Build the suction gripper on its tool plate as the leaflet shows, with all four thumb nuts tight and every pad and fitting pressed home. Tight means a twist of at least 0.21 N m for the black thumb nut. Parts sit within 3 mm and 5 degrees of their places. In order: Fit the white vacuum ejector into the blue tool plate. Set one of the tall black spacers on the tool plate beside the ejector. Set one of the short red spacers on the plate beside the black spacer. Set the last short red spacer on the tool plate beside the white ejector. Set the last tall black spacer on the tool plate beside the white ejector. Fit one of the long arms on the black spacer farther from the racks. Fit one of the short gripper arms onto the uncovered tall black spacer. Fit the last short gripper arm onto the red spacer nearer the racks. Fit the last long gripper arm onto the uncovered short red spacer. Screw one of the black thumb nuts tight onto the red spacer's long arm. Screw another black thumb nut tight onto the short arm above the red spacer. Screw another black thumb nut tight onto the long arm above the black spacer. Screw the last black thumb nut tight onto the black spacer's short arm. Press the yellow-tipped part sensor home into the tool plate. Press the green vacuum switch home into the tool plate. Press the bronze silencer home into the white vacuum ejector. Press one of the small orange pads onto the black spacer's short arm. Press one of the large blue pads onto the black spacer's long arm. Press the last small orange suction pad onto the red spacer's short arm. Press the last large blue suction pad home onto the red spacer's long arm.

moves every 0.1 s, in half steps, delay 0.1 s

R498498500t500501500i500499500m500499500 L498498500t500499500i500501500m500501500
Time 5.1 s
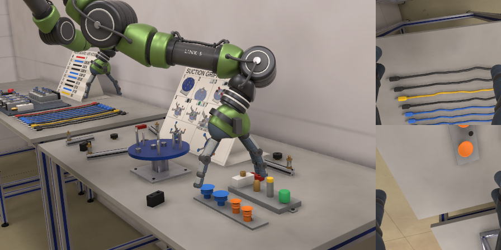C515 R517589484500600500593500537126t500425646i512574647m488574647e454508514 L398589755500600500407500463126t500575645i512426647m488426647e375516687

R498496501496500491500t500509500i500491500m500491500 L504496507507496497500t500491500i500509500m500509500
R494492507491502477500t500512500i500488500m500488500 L516494520518488492500t500488500i500512500m500512500
R488486516488506462500t500511500i500489500m500489500 L528490531530478486500t500489500i500511500m500511500
R484480535485512447500t500510499i500490499m500490499 L537482537539466482500t500489500i500511500m500511500
R480476553486518437500t500511500i500489500m500489500 L542474541544458477500t500489500i500511500m500511500
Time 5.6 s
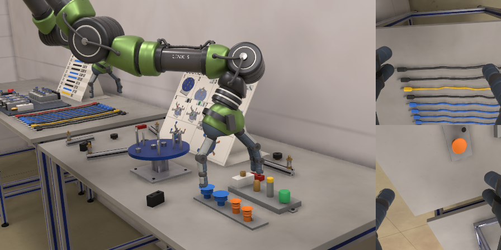C515 R517588485514599495593489535107t500437646i512561647m488561647e445516517 L402588759504599512411509456108t500563646i512438647m488438647e375517686

R474474584495528433500t500511500i500489500m500489500 L545466537545448474500t500489500i500511500m500511500
R469474616509536432500t500512500i500488500m500488500 L545456535544442471500t500489500i500511500m500511500
R468476638526540442500t500511500i500489500m500489500 L540450524540436468500t500489500i500511500m500511500
R468480649538542453500t500511500i500489500m500489500 L535444516537432465500t500489500i500511500m500511500
R469484653548540468500t500511500i500488500m500488500 L528442502531428464500t500489500i500511500m500511500
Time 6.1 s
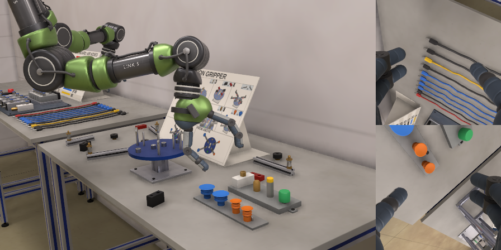C515 R512582507554583488584447512074t500454646i512545647m488545647e414533528 L412579768511588546440542433075t500546646i512455647m488455647e373521680

R469488653555540482500t500512500i500488500m500488500 L524438493527428463500t500489500i500512500m500512500
R471490653558538497500t500512500i500488500m500488500 L519438480519426463500t500488500i500512500m500512500
R473494654559538510500t500503499i500498499m500498499 L514440468513426462500t500488500i500512500m500512500
R474496656556540525500t500515496i500489497m500489497 L508442455507424461500t500496499i500503499m500503499
R474500656551542538500t500505500i500495500m500495500 L505446442501426461500t500485496i500512497m500512497
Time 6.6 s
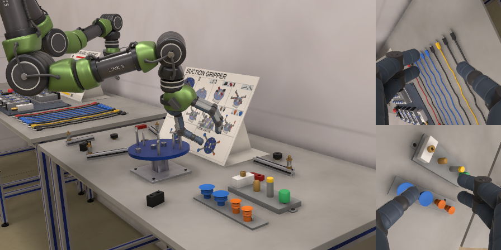C515 R506580540559581502576445466047t500468645i512531646m488531646e401535533 L416566765502577564496564423042t500530646i512471647m488471647e371526672

R476502655539544552500t500514497i500489498m500489498 L504446429493426461500t500495500i500505500m500505500
R477506651528546564500t500498501i500501501m500501501 L503448417487426460500t500486496i500511498m500511498
R481514645514548571500t500497501i500501501m500501501 L502450402480426461500t500502501i500500501m500499501
R480522639502548570500 L502452392476428464500t500503501m500499501
R484530615495540558500 L501450379469432464500
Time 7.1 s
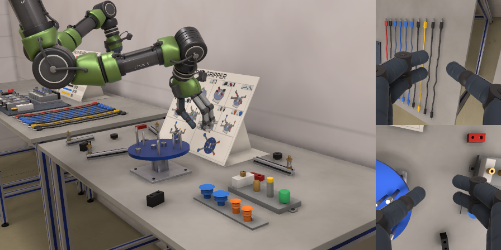C515 R501582573524597506571487431034t500474645i512526646m488526646e414533538 L417555748491583556555551433023t500520644i512479646m488479646e367530663

R486536587492530541500 L500450369463434467500
R491530549495518523500 L499448362458438468500
R493516521 L498448358455444471500
L496446357454450475500
L496448359454456479500
